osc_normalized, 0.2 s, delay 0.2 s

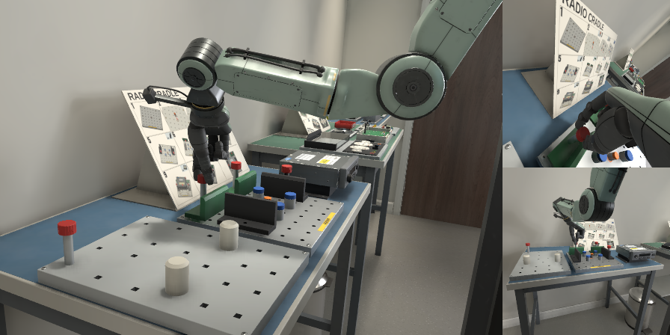R 444 -419 923, -2 2 -100, -51 -86 0, 0, tips 5 44 148, 36 66 149, 8 54 83, -13 50 74. Base. Camera 737 384 1157, -44 -87 -24, -90 44 5

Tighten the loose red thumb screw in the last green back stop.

[0.000, 0.000, 0.000, 0.000, 0.000, 0.000, 1.00, 0.010, -0.002, -0.007, -0.015, 0.004, -0.004, 0.000, 0.000, 0.000, 0.000, 0.000, 0.000, 0.000, 0.000, 0.000]
